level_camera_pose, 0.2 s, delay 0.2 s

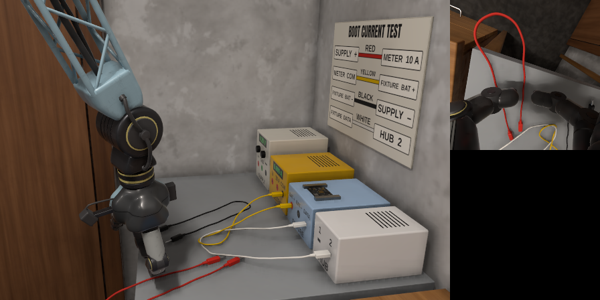R -145 413 657, 3 98 17, -47 -14 87, 16, tips 0 -21 158, 30 125 157, 0 19 160, -30 125 157. Camera 1261, 0 28 96, 100 0 0
R464603414503598517453486587016t500500500i500500500m500500500r500500500

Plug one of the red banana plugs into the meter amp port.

R480603424516597519449491585017i500499500m500499500
